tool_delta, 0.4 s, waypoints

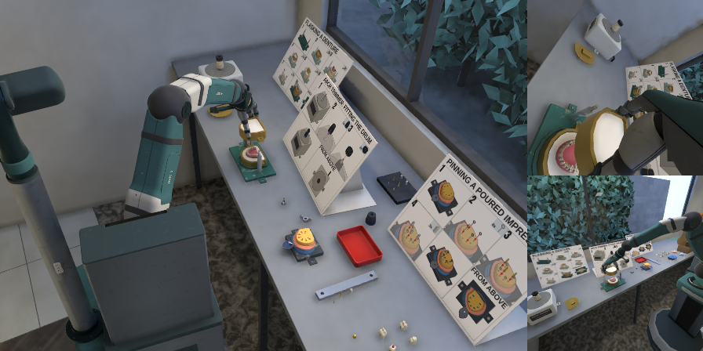R -38 988 1392, 22 98 -2, 14 -1 99, 96, tips 15 -7 124, 21 103 125, 5 105 126. Base. Camera 1940, 0 66 75, 100 0 0

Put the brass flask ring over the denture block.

R503492532500500501485t500540501i497476504m502483500 B500500500
